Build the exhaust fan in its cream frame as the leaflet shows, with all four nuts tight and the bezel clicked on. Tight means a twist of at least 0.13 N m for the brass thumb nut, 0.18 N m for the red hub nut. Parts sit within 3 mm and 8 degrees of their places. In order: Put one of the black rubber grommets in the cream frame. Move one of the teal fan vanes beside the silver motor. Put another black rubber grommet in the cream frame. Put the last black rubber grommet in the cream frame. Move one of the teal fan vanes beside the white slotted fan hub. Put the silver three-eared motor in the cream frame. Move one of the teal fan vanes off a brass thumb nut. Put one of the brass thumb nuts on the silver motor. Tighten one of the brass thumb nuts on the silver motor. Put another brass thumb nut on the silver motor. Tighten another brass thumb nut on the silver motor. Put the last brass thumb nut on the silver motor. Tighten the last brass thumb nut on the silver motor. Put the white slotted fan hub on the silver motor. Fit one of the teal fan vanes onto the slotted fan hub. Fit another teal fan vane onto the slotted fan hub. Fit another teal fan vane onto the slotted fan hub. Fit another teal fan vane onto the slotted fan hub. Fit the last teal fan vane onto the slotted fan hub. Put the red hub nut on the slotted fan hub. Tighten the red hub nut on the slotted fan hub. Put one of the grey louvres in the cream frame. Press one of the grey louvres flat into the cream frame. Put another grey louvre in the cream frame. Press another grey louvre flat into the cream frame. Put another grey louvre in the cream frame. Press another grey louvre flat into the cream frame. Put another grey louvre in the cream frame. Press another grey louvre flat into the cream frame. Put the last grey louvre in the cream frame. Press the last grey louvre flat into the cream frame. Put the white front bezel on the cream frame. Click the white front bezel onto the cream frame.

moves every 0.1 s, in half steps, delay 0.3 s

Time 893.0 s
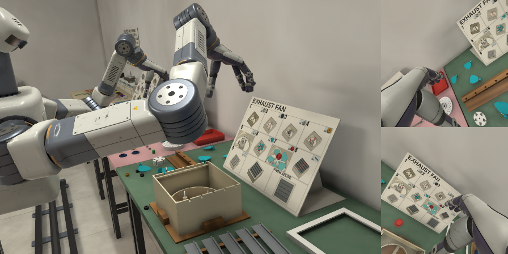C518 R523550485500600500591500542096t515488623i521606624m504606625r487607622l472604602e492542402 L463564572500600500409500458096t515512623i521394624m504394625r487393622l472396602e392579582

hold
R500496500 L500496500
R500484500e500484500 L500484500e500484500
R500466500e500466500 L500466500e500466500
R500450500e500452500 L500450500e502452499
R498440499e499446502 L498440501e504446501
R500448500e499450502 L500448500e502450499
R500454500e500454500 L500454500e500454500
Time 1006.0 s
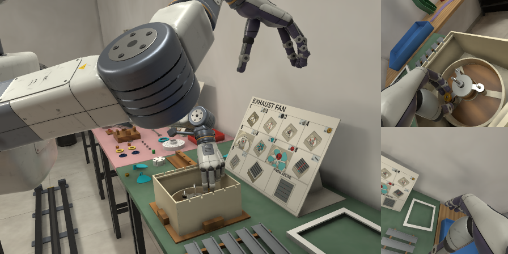C518 R539525422500600500598500519096t515488623i521606624m504606625r487607622l472604602e489517349 L503624480504600499479502598023t515472625i524435625m507434626r490459559l478461553e428576543

L502500499490396503500r500500502
L505498503483394506500
L503500503476392510500
L503500503471394509500
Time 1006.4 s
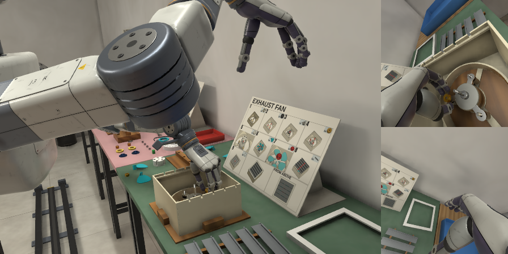C518 R539525422500600500598500519096t515488623i521606624m504606625r487607622l472604602e489517349 L503624480509599505425503566022t515472625i523435625m506435625r490459565l478461559e417582545

L501502504479422507500
hold
hold
hold
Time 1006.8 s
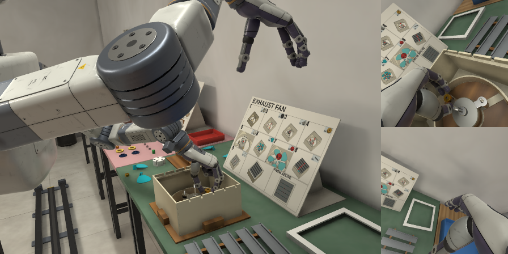C518 R539525422500600500598500519096t515488623i521606624m504606625r487607622l472604602e489517349 L503623480503600494400503501022t515472625i523435625m506435625r490460566l478461559e414593535

Lt500496499i500503500m500503500
L501500502500498500500t500494500i500504500m500504500
Li500504500m500504500
L500500500500500500500t500496500i500504500m500504500
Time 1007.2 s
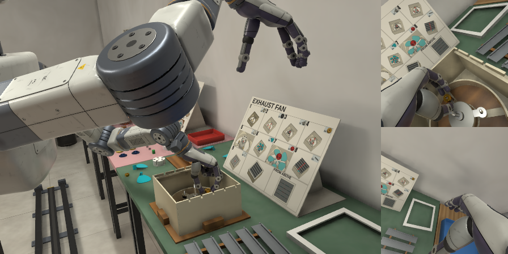C518 R539525421500600500598500519096t515488623i521606624m504606625r487607622l472604602e489517348 L503623480503599490401501484022t515472625i523435625m507435625r490460566l478461559e414596532

Lt500501499i500504500m500504500
Li500505500m500505500
Lt500498500i500501500m500501500
Lt501490498i500502499m499502499r500500499
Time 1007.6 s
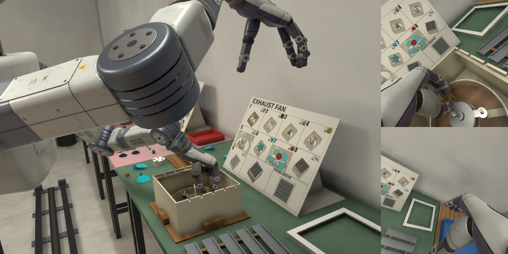C518 R539525421500600500598500519096t515488623i521606624m504606625r487607622l472604602e489517349 L503623480503599490401501484013t515468625i523439625m507440625r490460566l478461559e414596532

L498502499500502500500t502484496i499504498m499504498r500500497l501500497
L499500498504518499500t502482494i499506497m499506496
L501500498510540497500m500506497r500500497
L501500496521572494500t501485495i498508497m500506497r500500497l501499498
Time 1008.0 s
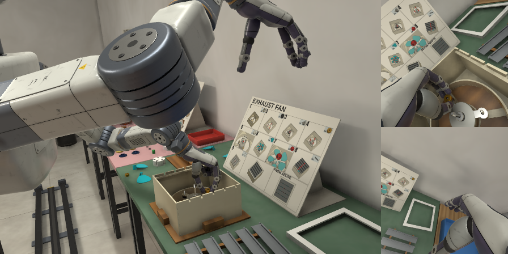C518 R539525422500600500598500519096t515488623i521606624m504606625r487607622l472604602e489517349 L503623480503599490401501484012t515468625i524442625m506442625r490460565l478461559e414596532

L499500496529600491500l501499498
L499500496526610489500r500500497l500500498
L498500499516608490500l500500498e518426553
L498500501505602495500r500499497l500500498
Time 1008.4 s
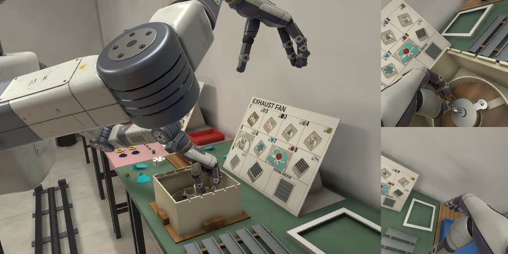C518 R539525422500600500598500519096t515488623i521606624m504606625r487607622l472604602e489517349 L503624480503600497400503509009t515465624i524441625m506442625r490460562l479461556e415592536

L501500504497596503500
L503500503492592510500i499507498m500507497l500499498
L505502503493600514500r499499498
L504500501496612516500
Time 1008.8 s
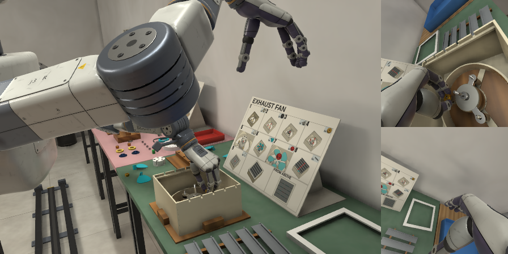C518 R539525422500600500598500519096t515488623i521606624m504606625r487607622l472604602e489517348 L503624480510599505432503574009t515465624i523442625m506442625r491459559l479460553e418579546

L504500499500620515500
L503502497502622514500
L501500496503592512500e589472427
L499498498502548508500
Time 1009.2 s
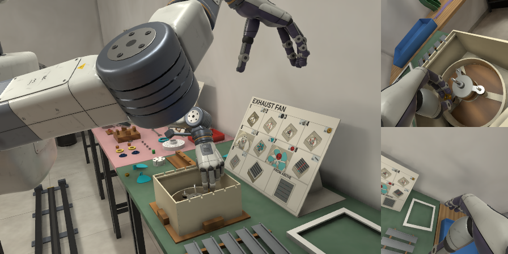C518 R539525422500600500598500519096t515488623i521606624m504606625r487607622l472604602e489517349 L503624480503600497492503600009t515465624i524441625m506442625r490458556l479459551e431574541

L498500499
Lt499486495i498509497r500499500l500499500
hold
L498500499500498500500t500491497i499505498m500504498
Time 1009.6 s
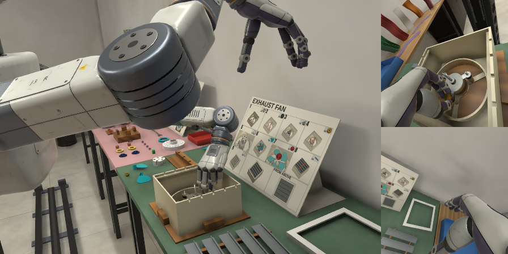C518 R539525421500600500598500519096t515488623i521606624m504606625r487607622l472604602e489517349 L504624480495600498550504586009t516465624i524441625m506442625r490458556l478459551e447570529

L498500499499490498500t501498500i500501500m500501500r500501500l500501500
L498500501499472498500t501501500i500498500m500498500
L499500502499438496500t501503500i500495500m500496500
L499502502498410492500t501503500i500494500m500495500
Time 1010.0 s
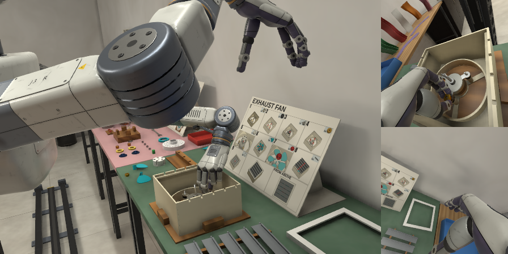C518 R539525422500600500598500519096t515488623i521606624m504606625r487607622l472604602e489517349 L504624480494600498551504586009t514466624i523442625m506442625r490457556l478458551e448570528

L497500503499394488500i500496500e401512579
L494500502500394485500m500497500r500501502l501500501
L494498500502402485500t500501500m500498500r500499504l501502503
L495500495504408484500t500501500r500501505l501501505
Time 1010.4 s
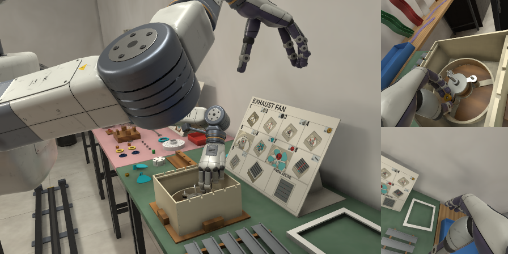C518 R539525421500600500598500519096t515488623i521606624m504606625r487607622l472604602e489517348 L504624480498600497517503598016t515469624i524437625m506439625r490459556l478459551e438573536

L498498492503408489500e445538504
L500500494501400496500r500500502l500500502e451576471
L502500499492394502500r500500502l500500502
L503500503486392508500t500501500r500500502
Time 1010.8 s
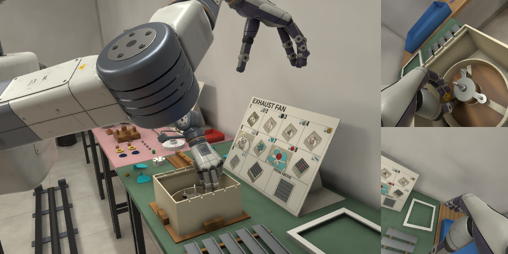C518 R539525422500600500598500519096t515488623i521606624m504606625r487607622l472604602e489517349 L503624480508600502452503588020t515470624i524435625m506435625r490459560l479461554e423573548

L503500505478392510500r500500502l500500502
L503500505471392509500r500500502l500500502
L502500506479418506500r500500502
L501502504490458503500r500500502
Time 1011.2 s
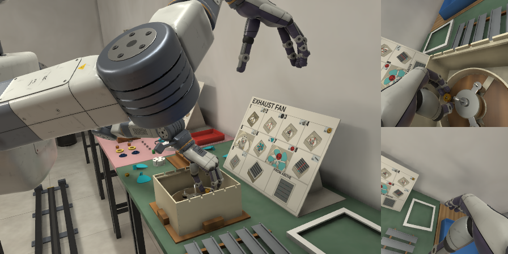C518 R539525422500600500598500519096t515488623i521606624m504606625r487607622l472604602e489517349 L503624480506600502408504538021t515471624i524435625m506435625r490459563l478461557e415586541

L501502502
L500502500501498502500
Lm500499500
hold
